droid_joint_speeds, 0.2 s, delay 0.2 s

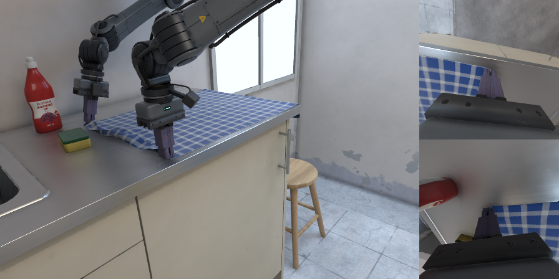R joints 26 6 -52 54 -30 -44 -57, 480 -6 932, 21 20 -96, -69 -66 -29, 3. L joints -32 16 0 101 -32 -64 -8, 199 290 928, 0 0 -100, 72 70 0, 3. Torso joints 756. Base. Camera 94 903 1203, 1 -93 -38, -100 2 -7

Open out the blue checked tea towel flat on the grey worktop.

[0.00, 0.00, 0.00, 0.00, 0.00, 0.00, 0.00, 0.60, 0.00, 0.00, 0.00, 0.00, 0.00, 0.00, 0.00, 0.75, 0.000, 0.000, 0.000, 0.00]
